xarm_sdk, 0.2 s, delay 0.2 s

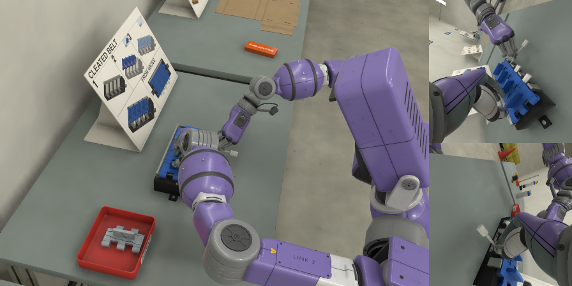R 563 -235 881, 56 6 -82, -11 99 0, 0, tips 17 40 123, 17 53 124, 6 43 69, -10 41 61. L 637 -93 932, 50 6 -87, -10 99 1, 23, tips 16 -28 124, 24 -65 125, 6 -66 126, -10 -40 66. Base. Camera 322 687 1818, 19 -69 -70, -94 -33 7
right.set_servo_cartesian([563.3, -235.2, 880.9, 179.9, 34.6, -173.8])
right.set_gripper_position(0)
right.move_thumb(17.1, 39.9, 123.0)
right.move_index(16.9, 52.7, 124.0)
right.move_middle(6.4, 43.1, 68.6)
right.move_ring(-9.9, 40.7, 60.6)
left.set_servo_cartesian([636.8, -93.2, 932.1, 179.6, 30.0, -174.2])
left.set_gripper_position(200)
left.move_thumb(15.6, -27.6, 123.9)
left.move_index(23.7, -64.9, 124.9)
left.move_middle(6.0, -65.6, 125.6)
left.move_ring(-9.7, -39.6, 66.4)
base.move(0.0, 0.0, 0.0)

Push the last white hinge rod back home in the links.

right.set_servo_cartesian([578.5, -233.2, 880.6, 179.9, 34.9, -173.8])
right.move_thumb(15.8, 43.2, 122.0)
right.move_index(16.8, 50.9, 122.9)
right.move_middle(6.8, 43.6, 70.5)
right.move_ring(-10.0, 40.4, 62.3)
left.set_servo_cartesian([637.0, -93.3, 932.0, 179.7, 30.0, -174.2])
left.set_gripper_position(198)
left.move_thumb(15.6, -28.1, 123.9)
left.move_index(23.8, -65.0, 124.9)
left.move_ring(-9.7, -39.1, 66.4)
